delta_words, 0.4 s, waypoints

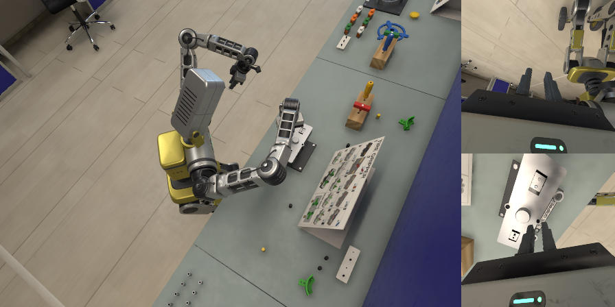R 114 1167 707, 0 100 0, -99 0 -14, 16. L -147 1140 1007, -52 85 2, -4 0 -100, 26. Base. Camera 1316, -12 88 47, 99 13 0

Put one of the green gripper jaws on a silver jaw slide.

R up 27 tipaway 0 L up 8 tipaway 0 B500500500
